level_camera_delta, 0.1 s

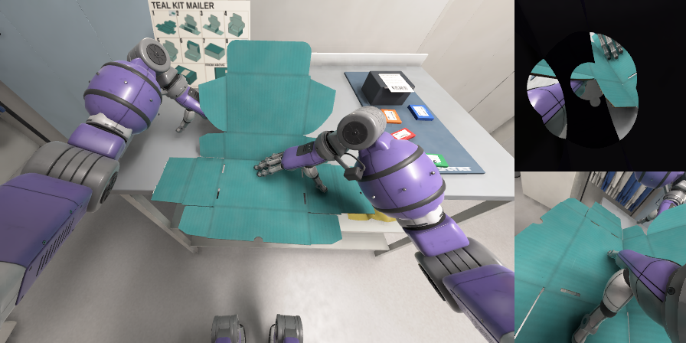R 101 433 275, 8 100 -1, -96 8 28, 96, tips 25 -32 113, 27 141 100, 6 156 99, -18 142 101. L -159 400 430, -10 99 0, -99 -10 1, 96, tips 17 31 114, 29 -151 87, 5 -153 102, -18 -145 97. Base. Head 0 54. Camera 1250, 0 81 58, 100 0 0

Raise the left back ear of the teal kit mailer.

R501509497498499496500t483502501i500505493m497495505r500506491 L511487484499507500500t500500500i504501501m500501501r500501501 B500500500 E501500
